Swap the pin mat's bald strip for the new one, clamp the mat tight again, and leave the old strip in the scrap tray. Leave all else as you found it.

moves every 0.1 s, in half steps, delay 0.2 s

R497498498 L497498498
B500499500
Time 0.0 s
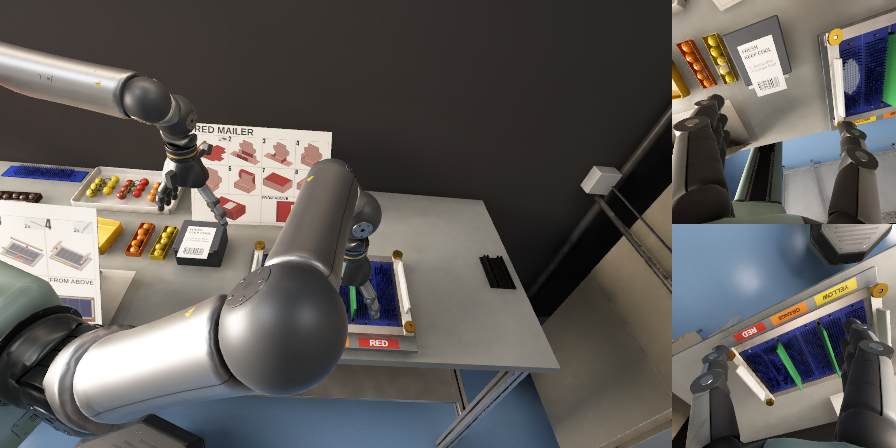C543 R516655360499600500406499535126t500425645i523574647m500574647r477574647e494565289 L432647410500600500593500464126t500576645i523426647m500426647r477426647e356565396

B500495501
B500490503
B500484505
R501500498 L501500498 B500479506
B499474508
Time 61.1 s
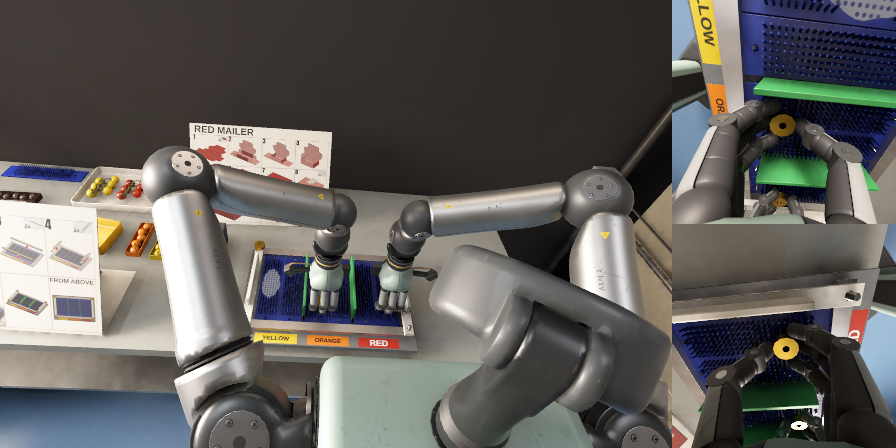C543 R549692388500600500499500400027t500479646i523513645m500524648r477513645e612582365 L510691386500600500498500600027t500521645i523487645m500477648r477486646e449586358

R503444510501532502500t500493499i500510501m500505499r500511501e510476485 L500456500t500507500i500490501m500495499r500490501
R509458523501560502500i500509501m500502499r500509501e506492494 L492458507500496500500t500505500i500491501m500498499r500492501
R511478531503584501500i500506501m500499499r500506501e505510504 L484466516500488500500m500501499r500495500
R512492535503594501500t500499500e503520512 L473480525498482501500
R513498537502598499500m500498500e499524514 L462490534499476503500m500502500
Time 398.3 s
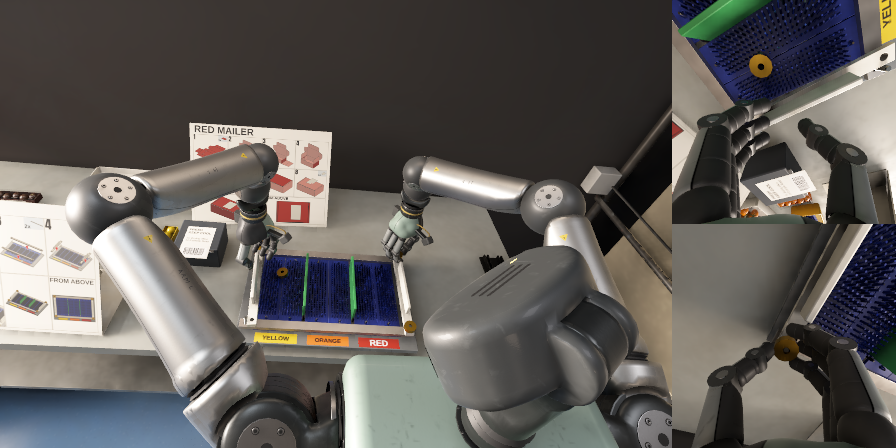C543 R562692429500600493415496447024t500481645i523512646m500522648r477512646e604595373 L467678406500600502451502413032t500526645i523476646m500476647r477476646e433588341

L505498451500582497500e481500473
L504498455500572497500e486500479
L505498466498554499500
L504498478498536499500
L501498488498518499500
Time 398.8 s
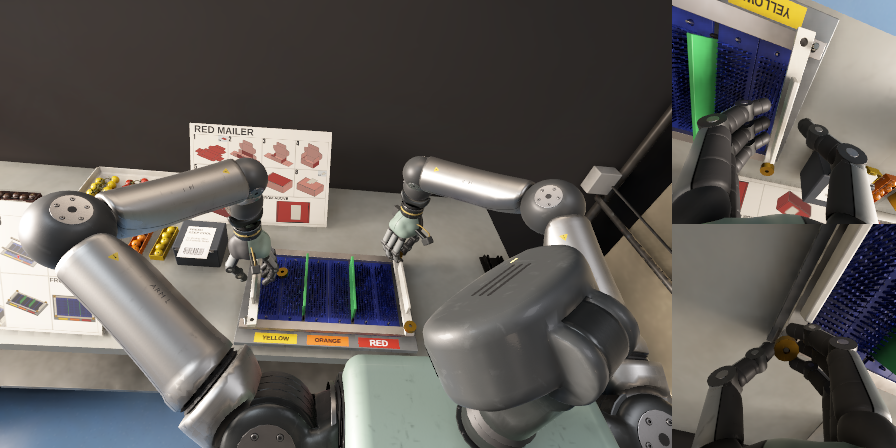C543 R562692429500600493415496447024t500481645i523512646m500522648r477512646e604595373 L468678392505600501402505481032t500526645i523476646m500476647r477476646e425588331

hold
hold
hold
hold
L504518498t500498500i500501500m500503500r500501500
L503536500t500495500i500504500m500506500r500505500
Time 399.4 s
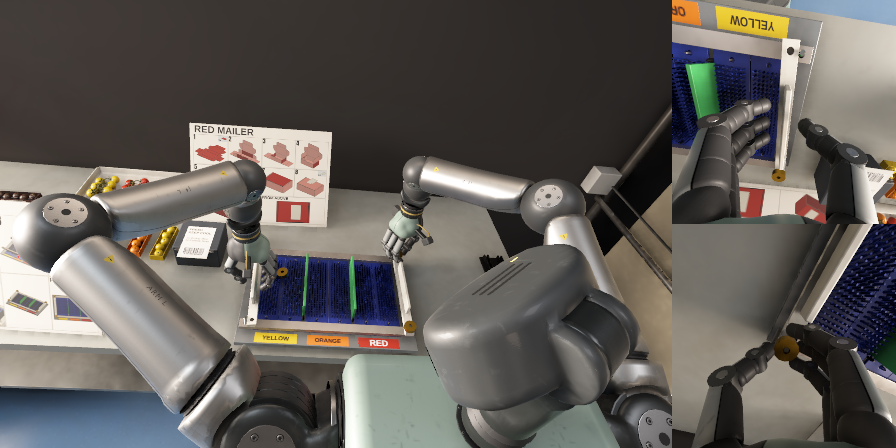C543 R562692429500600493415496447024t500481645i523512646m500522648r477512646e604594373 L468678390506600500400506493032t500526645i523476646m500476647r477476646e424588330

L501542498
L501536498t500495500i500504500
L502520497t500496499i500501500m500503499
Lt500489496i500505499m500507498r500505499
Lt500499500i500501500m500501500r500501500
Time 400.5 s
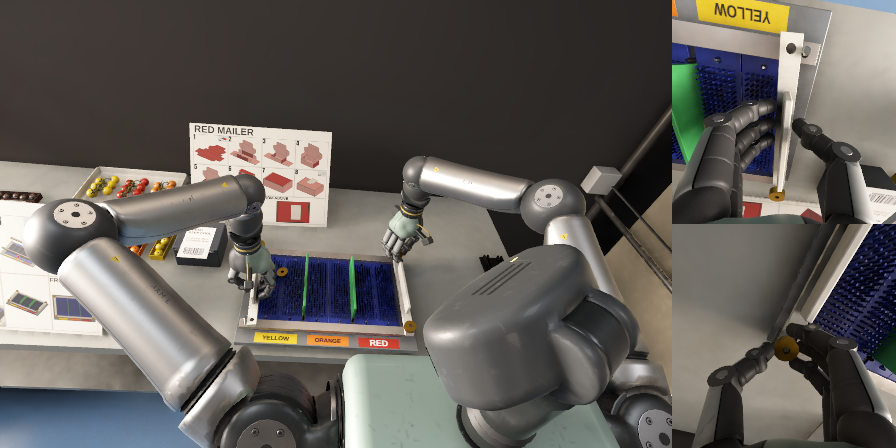C543 R562692429500600493415496447024t500481645i523512646m500522648r477512646e604594373 L468688390506600500400506493019t500519645i523482646m500483647r477482646e423592332

hold
Lt500496500i500502500m500504500r500503500
Lt500495500i500504500m500505500r500504500
Lt500495500m500505500r500504500
Lt500495500i500504500m500505500r500505500
Lt500495500i500504500m500505500r500504500
Lt500495500i500504500m500505500r500505500
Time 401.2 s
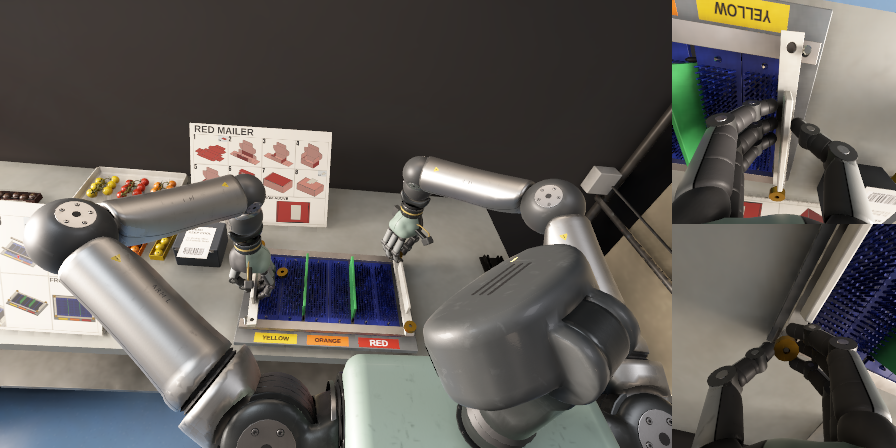C543 R562692429500600493415496447024t500481645i523512646m500522648r477512646e604594373 L468688390506600500400506493012t500515645i523485646m500486647r477485646e423592333

Lt500499500i500504501m500506500r500505501
Li500504500m500501499r500505500
Lt500500499i500505500r500500499
Li500506500
Lt500492497i500502499m500504499r500505498
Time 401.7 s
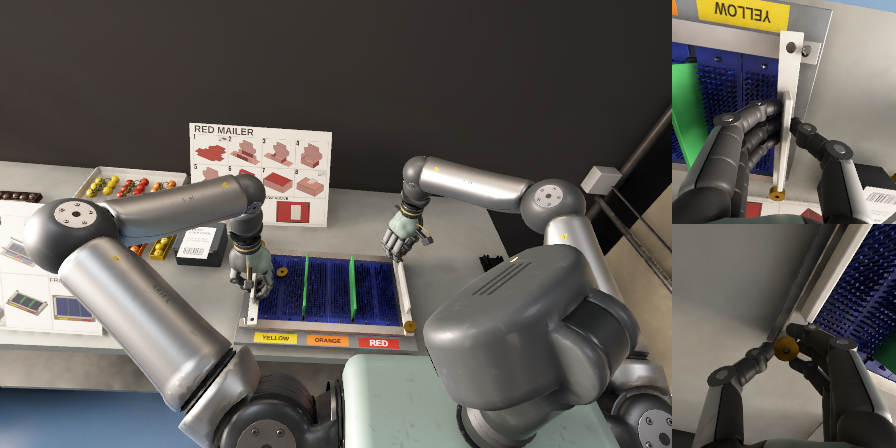C543 R562692429500600493415496447024t500481645i523512646m500522648r477512646e604594373 L468688390506600500400506493006t500514646i523490647m500491648r477491648e423592333

Lt500481491i500508496m500510496r500511496
Lt500471484i500514493m500516494r500516494
Lt500469481i500516491m500517492r500518492
L501496498t500470482i500516492
L503492500497498500500t500471482
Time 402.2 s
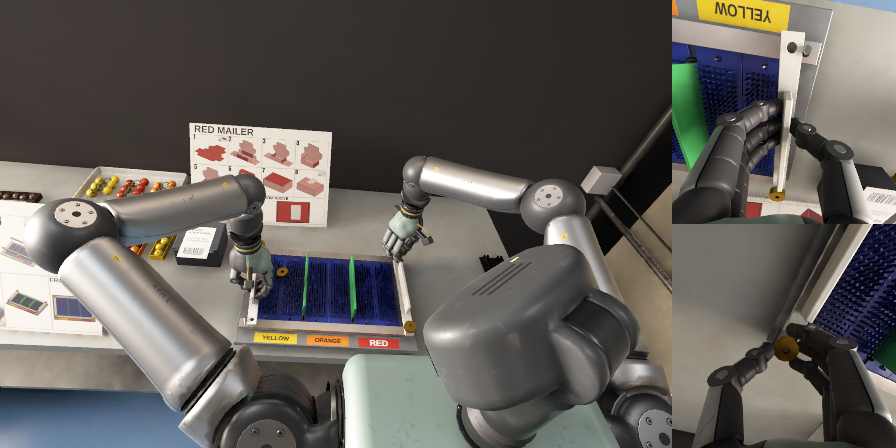C543 R562692429500600493415496447024t500481645i523512646m500522648r477512646e604594373 L468688390506600500400506493003t500512645i523492647m500492646r477492646e423592333

L503490500
L503492500497500500500
L500492500496500499500
L502490501494500501500
L503490500494500501500
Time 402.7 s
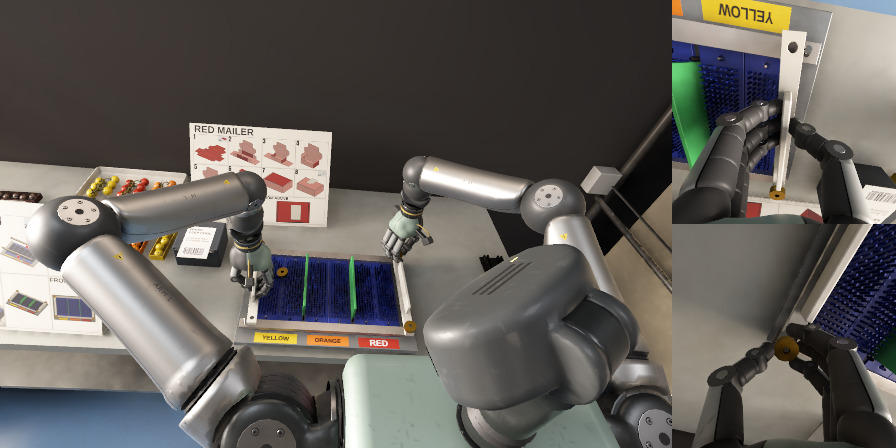C543 R562692429500600493415496447024t500481645i523512646m500522648r477512646e604594373 L468687390506600499400506492002t500511644i523492646m500492646r477492647e424591333

L503492500
L500492500497500500500
L501492498496500499500
L503492500
hold
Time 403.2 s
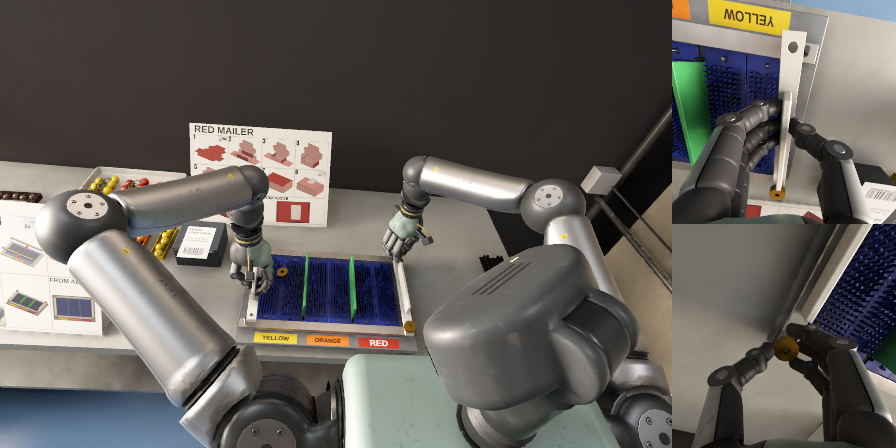C543 R562692429500600493415496447024t500481645i523512646m500522648r477512646e604594373 L468685391506600494400505492002t500511644i523492646m500492646r477492647e426590335

Lt500472483m500517492r500519491
hold
hold
L497498498499504502500
L492498497499508502500
L491500496500508500500
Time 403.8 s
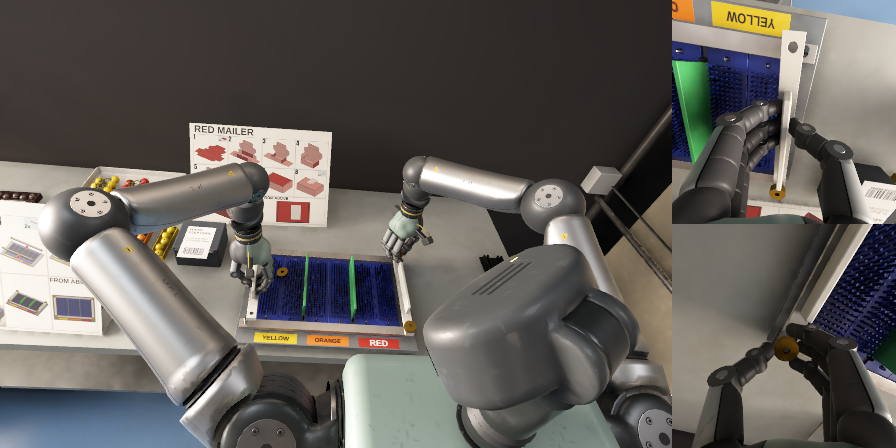C543 R562692429500600493415496447024t500481645i523512646m500522648r477512646e604594373 L468684391506600492400506492002t500511644i523492646m500492646r477492647e426590336

L491498496501506498500
L495498496502504501500
L500498497
hold
hold
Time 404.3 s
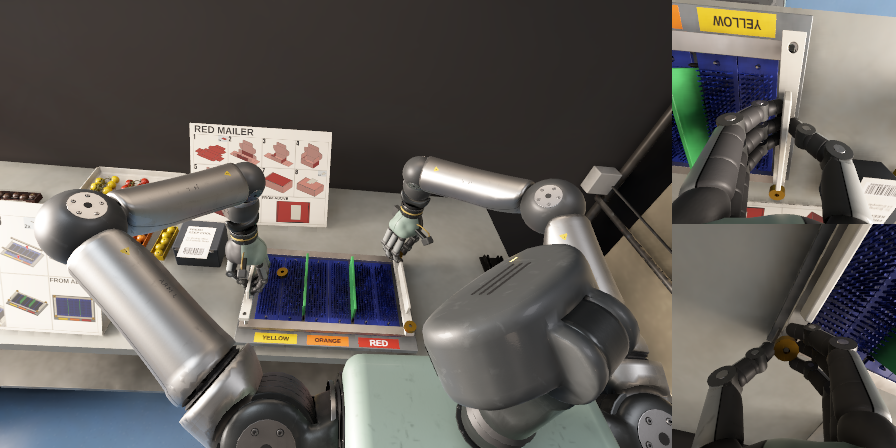C543 R562692429500600493415496447024t500481645i523512646m500522648r477512646e604594373 L465684391506600492400505498002t500511644i523492646m500492646r477492647e426590335

Rm500492498
L502500497
L502502497503498500500t500472484m500518491r500520490
L502502497
Rt500503499 L502500497503500500500
L502502497503500500500
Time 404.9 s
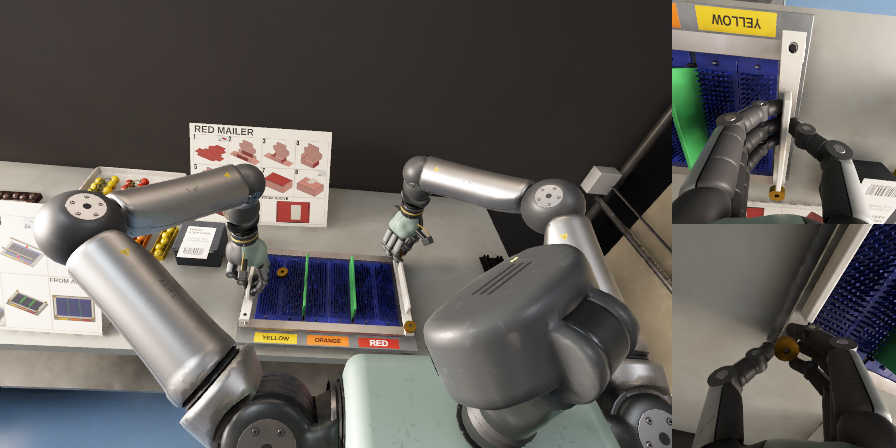C543 R562692429500600493415496447024t500481645i523512646m500523648r477512646e604594373 L466685391505600494400505498002t500511645i523492646m500492646r477492647e425590335

L502502497504500501500
L502502497
L502500497503498500500
L502502497503498500500
L501502496
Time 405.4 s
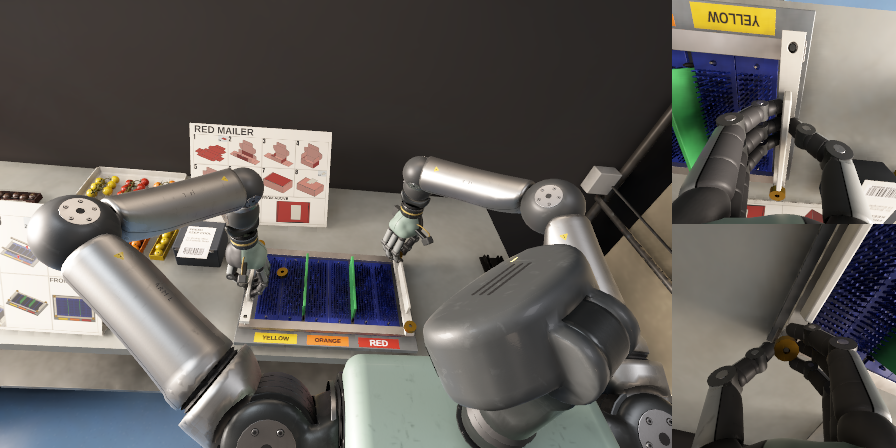C543 R562692429500600493415496447024t500481645i523512646m500523648r477512646e604594373 L466686390505600496400505498002t500511645i523492646m500492646r477492647e424591333

L501502496503500502500
Rt500504498 L502502497504500501500
L502502497
L501502496503500500500t500473485
Rt500506498i500499500m500490497r500499499 L502502497
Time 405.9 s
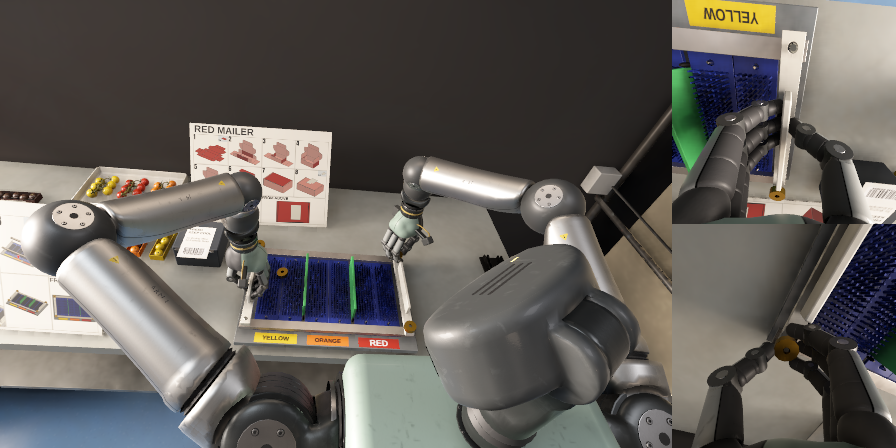C543 R562692429500600493415496447024t500481645i523512646m500523648r477512646e604594373 L466687390506600499400506498002t500511645i523492646m500492646r477492647e423592332

Rt500509497i500498499m500488497r500498499 L502502497502498501500
Rt500510497i500497499m500487496r500497499 L502502497504498501500
L502502497504500501500
L501500496
Rt500508497m500489497 L501500496e496512502
